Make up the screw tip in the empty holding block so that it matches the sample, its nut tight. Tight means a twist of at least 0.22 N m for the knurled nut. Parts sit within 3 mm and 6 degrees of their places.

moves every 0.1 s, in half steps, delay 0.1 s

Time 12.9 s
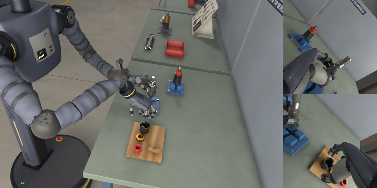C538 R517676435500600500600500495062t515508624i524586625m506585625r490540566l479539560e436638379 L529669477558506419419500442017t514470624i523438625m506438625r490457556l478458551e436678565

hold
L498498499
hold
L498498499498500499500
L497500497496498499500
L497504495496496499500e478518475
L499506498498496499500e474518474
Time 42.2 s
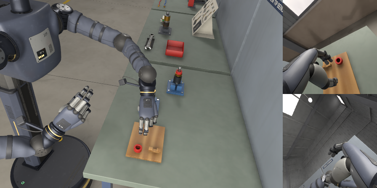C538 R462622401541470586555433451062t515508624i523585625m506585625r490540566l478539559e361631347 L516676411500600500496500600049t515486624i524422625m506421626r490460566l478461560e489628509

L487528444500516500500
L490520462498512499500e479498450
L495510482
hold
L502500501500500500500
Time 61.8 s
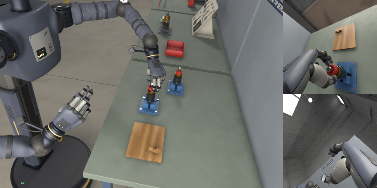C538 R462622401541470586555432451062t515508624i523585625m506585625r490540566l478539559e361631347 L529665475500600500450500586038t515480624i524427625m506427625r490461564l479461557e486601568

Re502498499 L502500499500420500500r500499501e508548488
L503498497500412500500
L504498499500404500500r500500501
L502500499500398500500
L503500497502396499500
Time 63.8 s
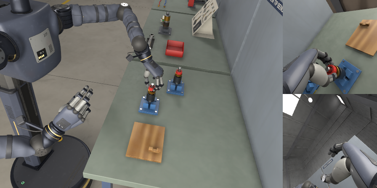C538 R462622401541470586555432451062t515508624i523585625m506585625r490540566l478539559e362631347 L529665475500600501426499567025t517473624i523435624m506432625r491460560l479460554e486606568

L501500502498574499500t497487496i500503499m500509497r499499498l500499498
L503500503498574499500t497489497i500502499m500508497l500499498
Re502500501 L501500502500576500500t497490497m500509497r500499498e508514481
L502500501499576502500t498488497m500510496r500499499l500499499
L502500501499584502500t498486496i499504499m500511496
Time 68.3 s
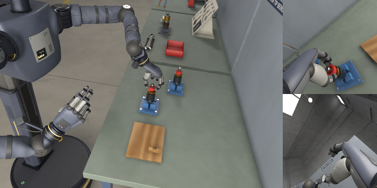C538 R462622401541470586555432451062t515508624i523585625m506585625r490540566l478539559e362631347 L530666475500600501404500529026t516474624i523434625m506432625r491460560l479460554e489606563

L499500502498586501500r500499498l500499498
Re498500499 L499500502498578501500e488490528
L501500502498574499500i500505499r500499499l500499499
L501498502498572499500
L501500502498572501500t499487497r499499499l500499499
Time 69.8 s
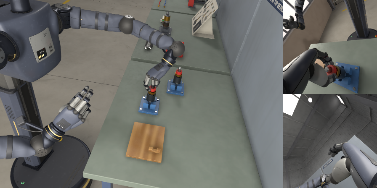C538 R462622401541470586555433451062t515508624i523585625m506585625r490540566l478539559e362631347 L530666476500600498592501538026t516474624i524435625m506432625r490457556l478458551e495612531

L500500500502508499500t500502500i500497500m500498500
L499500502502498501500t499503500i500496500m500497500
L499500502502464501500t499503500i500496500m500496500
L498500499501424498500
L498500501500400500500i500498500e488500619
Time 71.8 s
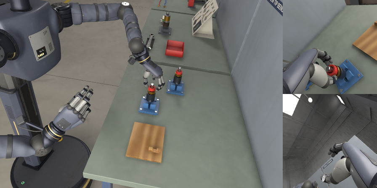C538 R462622401541470586555433451062t515508624i523585625m506585625r490540566l478539559e362631347 L530666475500600499401500516038t515479624i523426625m506427626r490460566l479461560e491604556

L502498499502410499500t500496500i500504500m500506499
L500498500502450501500
L499500504502484501500i500504500m500505500
L499500504502496501500t500500501i500504500m500499500
Lt500491498i500504499m500504498l500500499
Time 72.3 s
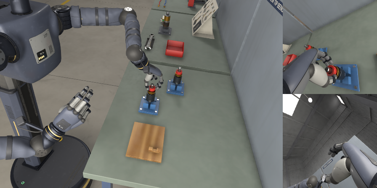C538 R462622401541470586555432451062t515508624i523585625m506585625r490540566l478539559e362631347 L530666475500600500407500464031t515477624i523430625m507431625r490460566l479461560e494606545

Lt501477494i499509498m499511496r500500497l501500498
L500502500500516500500t503468488i498513496m499516494l501500497
L499500502500556500500t502473490i499511496m499515494r500500497e490488549
L497500503499590502500t501475491i499512496m500516494r500500497l501500497
L497500503499604502500t500477493i499511497m500515495r500500497
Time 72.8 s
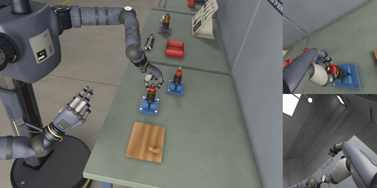C538 R462622401541470586555433451062t515508624i523585625m506585625r490540566l478539559e361632347 L530666475500600501400500491024t517472623i523434624m506431625r490460563l479461556e492604554

L498500501498602499500t499479494i499510498r500500497l500500498e475498578
L498500501498594499500t499481494i499508498m500512496r500500497l500500498
L499502502498586499500t498484495i499505498m500510497l500499498
Re501502498 L499502502500580500500t498488497i499503499m500507498r500499498l500499498e488492526
L499502502498574499500t497490497i499502499
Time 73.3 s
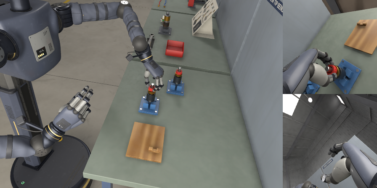C538 R462622401541470586555433451062t515508624i523585625m506585625r490540566l478539559e362630347 L529666475500600501429499571025t517473624i524435624m506432625r490460558l479460553e486603568

L501500502498570501500t497488497i499504500m500508498r500499499l500499499
L501502502499570502500t498487496i499504499m500509497r499499499
L501502502500572500500t499485496i499506499m500510497l500499499e509522484
L499502502499574502500r500499499l500499499
L499502502499582502500i500505499r500499499
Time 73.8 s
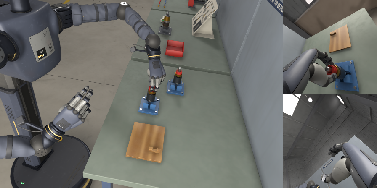C538 R462622401541470586555432451062t515508624i523585625m506585625r490540566l478539559e362631347 L529666476501600501489499599026t516474624i523435625m506432625r490458557l478459551e488608565

L502502501499594502500t498486497r500499499e524524432
L502502501500602500500
L502502501500604500500t498487497i499504499m500509497
L502502501502606501500t498488497i499503499m500508498e520502381
L502502501502606501500t499489497i499502499m500507498
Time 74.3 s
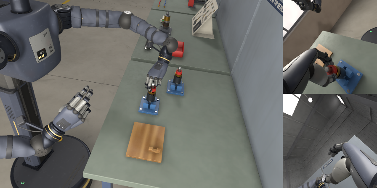C538 R462622401541470586555432451062t515508624i523585625m506585625r490540566l478539559e362631347 L530666476501600499572500570026t516474624i524435625m506432625r490457556l478458551e494612541

L501502498502576501500t499495499i500501500m500503499
L499502498502532501500t500501500i501500500m500500499
L499502502502508501500t500502500i500499500m500498500
Lt500503500i500497500m500497500
L501500502502470499500t500503500i500496500m500496500e501498534
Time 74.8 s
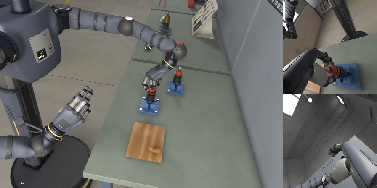C538 R462622401541470586555432451062t515508624i523585625m506585625r490540566l478539559e362631347 L530666476500600499595501532030t516476624i524434625m506430625r490457556l478458551e495612529

L501500498502426499500t499503500i500495500m500496500r500502502l500501501
L498498499500400500500i500495500m500498500r500502506l501502506e488498619
L497498503498394499500r500500505l500501504
L498498501498392499500r500500503l500501503e476488610
L499498498498392499500r500500502l500500502
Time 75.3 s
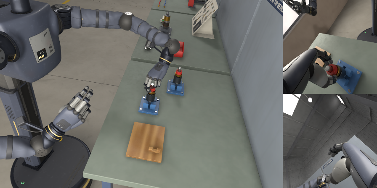C538 R462622401541470586555432451062t515508624i523585625m506585625r490540566l478539559e362631347 L530666476501600501556499583038t515480624i524427625m506426625r490459561l478460555e493612550

Re500498500 L497496495498402499500r500500502e475462572
L499496496496416499500r500500502
L499498498496422499500r500500502l500500502e485452531
L498500499498428499500r500500502
L501498498500434500500r500500502
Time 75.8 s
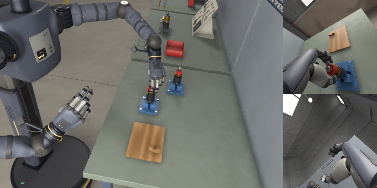C538 R462622401541470586555432451062t515508624i523585625m506585625r490540566l478539559e362631347 L529666476501600501466500594038t515480624i524427625m506426625r490459564l478460558e486600567

L501500498499436502500l501500501e499502502
L499500498500430500500r500501501e505538497
L502500501500420500500l501501501e510554488
L504498499499410498500
L502500499500402500500
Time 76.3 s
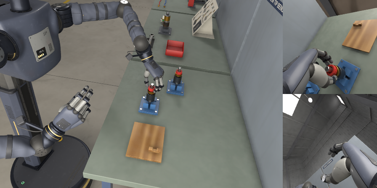C538 R462622401541470586555432451062t515508624i523585625m506585625r490540566l478539559e362630347 L529666475500600501419499559038t515480624i524427625m506426625r490460566l479460559e487605566

L503498497500396500500
L503502497502394501500e529500408
L501500498502406501500t500495500i500504500m500505500e524492411
L500498500502446499500
L499500502502482501500t500495500m500505500
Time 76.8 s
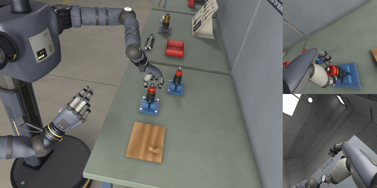C538 R462622401541470586555433451062t515508624i523585625m506585625r490540566l478539559e362631347 L530666475500600499404500471036t515479624i524427625m506427625r490460566l479461560e493607548

Lt500499500i500503500m500504500
L499500502502500501500t500501500i500503501m500499500
Lt500491498i499502500m500504499
Lt501478494i499507498m499510497r500500497l500500498
L500500500500514500500t502471490i498511496m499514494
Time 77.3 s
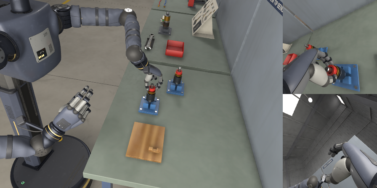C538 R462622401541470586555433451062t515508624i523585625m506585625r490540566l478539559e362631347 L530666475500600500407500463028t516474624i523433625m506431625r490460566l479461560e494607545

L499500502500552500500t501476492i499509497m500513495r500500497l501500497e491492545
L498500501499588502500t501479494m500514495r500500497
L497500503499604502500t499480494r500500497l501499497e475492586
L497500503498604499500t499482494i499506498m500511496r500500497
Re502500501 L498500501498594499500t498483495i499505499m500510497r500500497l500500498e476494562
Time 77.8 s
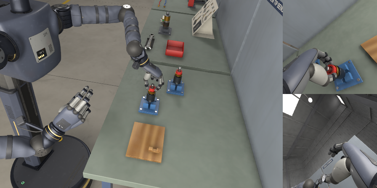C538 R462622401541470586555432451062t515508624i523585625m506585625r490540566l478539559e362631347 L530666475499600501404499528025t517473624i523435624m506431625r490460561l479460555e489605562

Re500498500 L499500502498586499500t498485496i499504499r500499497l500500498e482486541
L499500502500580500500t498486496l500500498
L499500502498574499500l500499498
L501500502498570501500i500504499r499499499
L501500502498570501500t498487497m500510497r499499499l500499499
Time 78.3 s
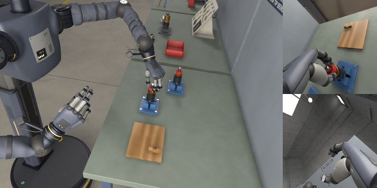C538 R462622401541470586555432451062t515508624i523585625m506585625r490540566l478539559e362630347 L529666475500600501450499587025t517473624i523434625m506431625r491459558l479460552e486605568

L500500500498572499500e509520484
L500500500500574500500
L500500500500582500500r500499499l500499499
L502500501499594502500t497487497i499503500m500509497e521524437
L501500502499600502500t497488497r500498499
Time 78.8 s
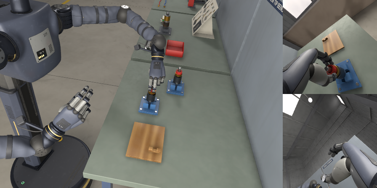C538 R462622401541470586555432451062t515508624i523585625m506585625r490540566l478539559e362630347 L529666476501600500520499598026t517473624i524434624m506431625r490458556l478458551e490611559

L502502501500604500500
L500502500500606500500t498489497i500502499m501507497e522502383
L500502500502606501500t498491498m501507498
L501500498502580501500t499496499i500501500m500503499
L501500498502538501500t501500500i500500501m499500500
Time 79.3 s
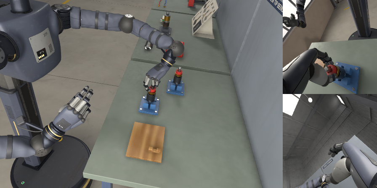C538 R462622401541470586555433451062t515508624i523585625m506585625r490540566l478539559e362631347 L530666476500600499591501541026t516474624i524434625m507431625r490457556l478458551e495612531

L499500502502510499500t500501500i500499500m499499500
Lt500503500i499497500m500497500
L501500502502472499500t499504500i499496500m500496500
L500500500502430501500t499505500i500495500m500496500r500502502l500501502e497500580
L498500499500404500500i501496500m500499500r500501503l500501503
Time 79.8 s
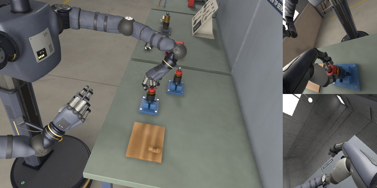C538 R462622401541470586555433451062t515508624i523585625m506585625r490540566l478539559e362630347 L530666476501600500589499546034t516478624i523430625m506427626r490457556l478458551e495612537

L498500501498396499500r500502507l501502506e481494620
L498498501498394499500r500500505l501501503
L498498499498394499500r500500502
L499498496498402499500r500500502l500500502e474472576
Re500500500 L499498496498414499500e481458551
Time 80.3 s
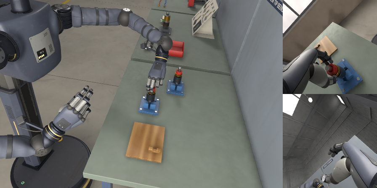C538 R462622401541470587555432451062t515508624i523585625m506585625r490540566l478539559e362631347 L530667476501600501522498598039t516480624i524427625m506426626r490458562l479460556e490610560

L499498498498422499500r500500502
L498500499498428499500r500500502l500500502
L499498498498432499500
L499500498500434500500r500501501e500494500
L501500498500428500500r500501501e502526499
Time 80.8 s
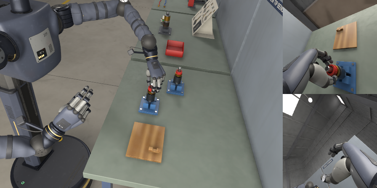C538 R462622401541470586555432451062t515508624i523585625m506585625r490540566l478539559e362630347 L529666475500600501446499584039t516480624i524427625m506426626r490459565l478460559e486601568

Re498504501 L502500499500418500500l501501501e508548488
L504500499500410500500
L504500499500402500500
L503500497501398498500
L502498499502396499500e527506410
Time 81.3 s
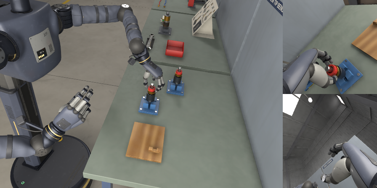C538 R462622401541470586555432451062t515508624i523585625m506585625r490540566l478539559e362631347 L530667475499600500402499518039t516480624i524427625m506426626r490460566l479461560e491608557

Re500500500 L500500500502406501500t499495500i500505500m501506500e521494414
L500500500502444501500
Lt500495500i500505500m500506500
L499500502502496501500t500498500i500501500m500502499
Lt501488497i499505499m499507497r500500498l500499498
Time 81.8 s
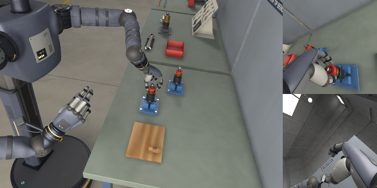C538 R462622401541470586555433451062t515508624i523585625m506585625r490540566l478539559e362631347 L530666475500600500407500464030t515476625i524432625m506431626r490460566l479461560e494608545

Lt502478493i499509497m499511495r500500497l501500497
L500500500500512500500t502477493m499511496r500500497l501500497
L499500502500552500500t501479494i499508498m500513496r500500497l501500497
L498500501500588500500t500487497i499504499m500510497r500500497e483490578
L497500503500602500500t499486496i499505499r500500497l500500498
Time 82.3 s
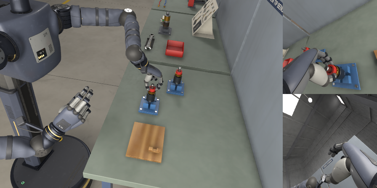C538 R462622400541470586555433451062t515508624i523585625m506585625r490540566l478539559e362631347 L530667475500600501401500489025t516473624i524435624m506432625r490460562l479461556e492607554

L497500503499604502500t499485496r500500497l500500498
L498500501498596501500t499484496l500500498e477494564
Re502500501 L499500502498586499500t498485496r500499497l500499498e481484542
L499500502498580499500t498486496l500499498
L499500502498574499500i499505499
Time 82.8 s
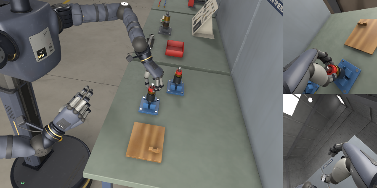C538 R462622401541470586555432451062t515508624i523585625m506585625r490540566l478539559e362631347 L529667475500600501424499564025t516473624i524434625m506432625r490460558l479460553e487605567

L501500502498570499500t498487497r499499499l500499499
L501500502499570502500i499504499m501509497e504514493
L499500502499572502500r500499499l500499499e509514482
L500500500498574499500t498488497r500498499
L502500501500582500500t498488497i500503499m500508497
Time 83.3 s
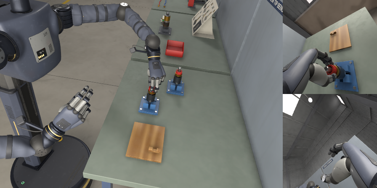C538 R462622401541470586555432451062t515508624i523585625m506585625r490540566l478539559e362631347 L529667476500600501488499599026t515474624i523435625m507432626r490458556l478459551e488609565

L501500502500592500500
L501500502499600502500t498489497e528516412
L502500501500604500500
L501500498500606500500
L500500500502606501500t498488497e514492373
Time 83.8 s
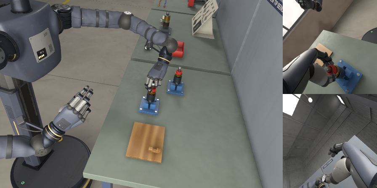C538 R462622401541470586555433451062t515508624i523585625m506585625r490540566l478539559e362631347 L530667476501600499570500571026t515474624i524435624m507431625r490457556l478458551e494614542

L500500500502580501500t499494499i500501500m500504499
L500500500502538499500t501500500i500499500m500499500
L499500502502510499500t500502500i500498500m500498500
Lt500503500i500497500m500497500
L502500501502476501500t499504500i500496500m500497500
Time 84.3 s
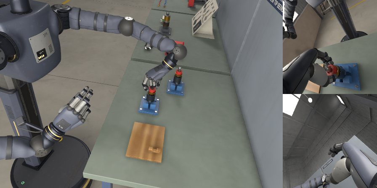C538 R462622401541470586555432451062t515508624i523585625m506585625r490540566l478539559e362631347 L529667476500600499595500532030t515476624i524433624m507429626r490457556l478458551e495612529

L501500498502438501500m500497500
L500500500500416500500t500502500
L499498502498408499500i500498501r500502504l500501504e484498610
L498498501498406499500l500501503
L498498499500406500500i500498501r500502506l501502505
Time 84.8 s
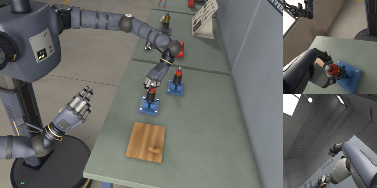C538 R462622401541470586555432451062t515508624i523585625m506585625r490540566l478539559e362631347 L530667476500600500563499577037t515479624i524429625m507426626r490458557l478459552e493613547

L499500498500408500500r500500504l500500503e474480580
L499500498498410499500r500500504l500500503
Re500500500 L498500499499416498500l500500502e482456547
L498500499498426499500r500500502
L501498498498432499500r500500502l501500501
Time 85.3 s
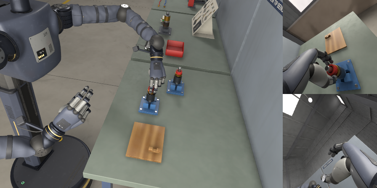C538 R462622401541470586555432451062t515508624i523585625m506585625r490540566l478539559e362631347 L530667476500600501484499599038t515480624i524427626m507426626r490459564l478460557e487606566

L501500498500434500500l501500501
L498500499500434500500r500501501e501496498
L498500499500436500500l500501501e503524497
L502498501498458499500
hold
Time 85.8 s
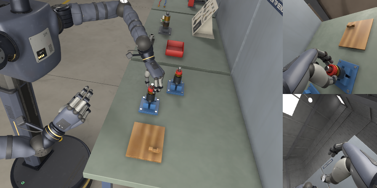C538 R462622401541470586555432451062t515508624i523585625m506585625r490540566l478539559e362631347 L529667475500600500427500568038t515480624i524427626m507426626r490460566l479461559e487604568

hold
hold
Lt500493500i500509500m500508500
L500500500t500488500i500513500m500513500
Lt500489500i499507499
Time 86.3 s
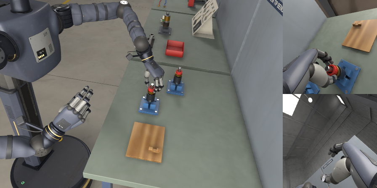C538 R462622401541470586555432451062t515508624i523585625m506585625r490540566l478539559e362631347 L530667476500600500425500566029t515476625i525433626m507432626r490460566l479461559e487604567

Lt500495499i499504499m500502499
Lt502480493i498509496m499507495r500499498l500499498
Lt503468487i498516494m499514492r500500497l501500497
L500500500500498500500t504464485i497518493m499517492r500500497l501499497
Lt504465486i497519494m499518493r500500497l501499498
Lt503465486r500500497l500500498
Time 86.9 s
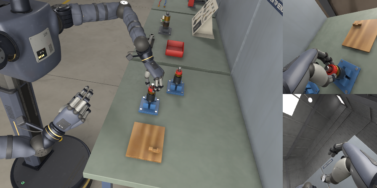C538 R462622401541470586555433451062t515508624i523585625m506585625r490540566l478539559e362631347 L530667476500600500425500566025t515474624i524435625m506433625r490460563l479461557e487604567

Lr500500497l500500498
Lm500518492r500500497l500500498
L500500500500514500500
L499500502500542500500r500499497l500499498
L499500504500564500500
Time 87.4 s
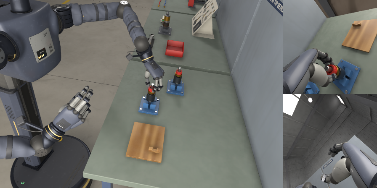C538 R462622401541470586555432451062t515508624i523585625m506585625r490540566l478539559e362631347 L529667475500600500431500572025t515474624i524435626m505433625r490460559l479460553e486604568

L499498502500572500500
L501498502500572500500r499499499l500499499
L499498502500572500500
L499498502498572499500
L499498502498572499500r500499499
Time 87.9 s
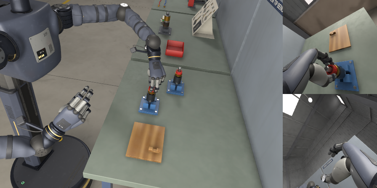C538 R462622401541470586555433451062t515508624i523585625m506585625r490540566l478539559e362631347 L529667476500600501490499599025t515474624i524435626m505433625r490458557l478458551e488610565

L500498500500558500500
L500498500500530500500
L498496499500510500500t499465485m500516493
hold
Lt497465485r500499500
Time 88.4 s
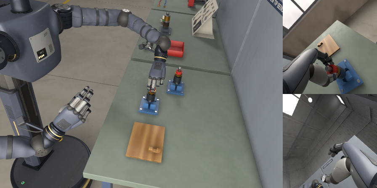C538 R462622401541470586555433451062t515508624i523585625m506585625r490540566l478539559e362631347 L530667476500600500523500597024t519474624i524435626m505434625r490458556l478458551e489613560

hold
L498496501500502500500t496466486m501516493
L499496502500506500500
L499496502500510500500
L498496499500512500500t495467486
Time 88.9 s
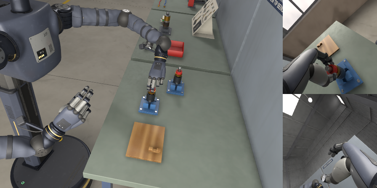C538 R462622401541470586555433451062t515508624i523585625m506585625r490540566l478539559e362631347 L529667476500600500525500597024t519474624i524435626m505434625r490457556l478458551e489613560

L498496499501512498500e505492489
L498496501502512499500t494467487i497517494m500515494
L498496501502510501500
L499496502500510500500
L499496502500512500500
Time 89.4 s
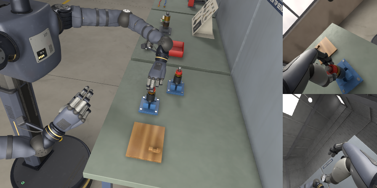C538 R462622401541470586555433451062t515508624i523585625m506585625r490540566l478539559e362631347 L529667476500600500535500594025t518474624i524434626m505434625r490457556l478458551e490613558

L498496501500512500500t494467487i498518494
L498496501500512500500
L498496501500512500500
L498496499500512500500
L500496500500512500500t492468487
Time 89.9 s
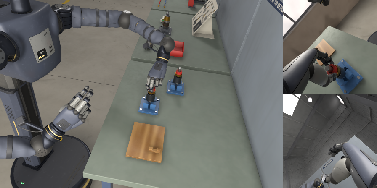C538 R462622401541470586555433451062t515508624i523585625m506585625r490540566l478539559e362631347 L529667476500600500542500591025t518474624i525434626m505434625r490457556l478458551e491613556

L499496502500512500500
L498496501502512499500
L498496501502510499500
L498496501500506500500
hold
